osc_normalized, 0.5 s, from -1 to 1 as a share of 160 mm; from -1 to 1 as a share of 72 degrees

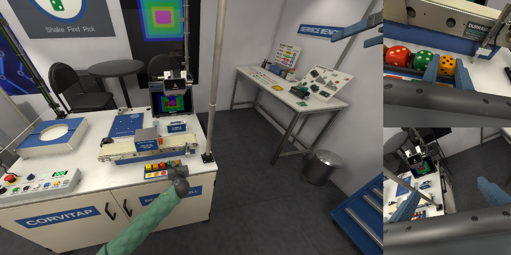R 507 -540 1544, 87 5 -49, -2 -99 -14, 110. L 715 -43 898, 96 0 -29, 0 -100 0, 29. Base. Camera 143 -23 1603, 77 -15 -62, -19 -98 0

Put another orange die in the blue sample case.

[0.000, 0.000, 0.000, 0.000, 0.000, 0.000, -1.00, -0.018, -0.003, 0.014, 0.000, 0.000, 0.000, 0.21, 0.000, 0.000, 0.000]
